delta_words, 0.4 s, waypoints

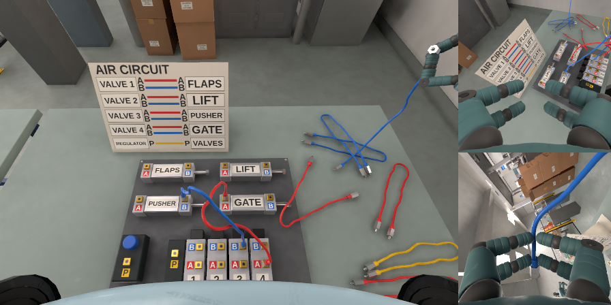R 416 258 424, -57 2 82, -33 91 -26, 1, tips 19 -8 110, 19 9 109, -19 11 109, -19 -11 109. L -381 237 260, 60 66 45, 50 13 -86, 26, tips 19 21 109, 19 -21 109, -19 -21 109, -19 21 109. Base. Head 0 57. Camera 1478, 0 84 54, 100 0 0

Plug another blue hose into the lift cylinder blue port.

R right 2 up 106 near 5 tipaway 6 cw 1 tipright 8 close 1t500511492i500485488m500486489r500514489 L right 0 tipaway 0 open 1t500500500i500499500m500500500r500500500 B500500500 E499500
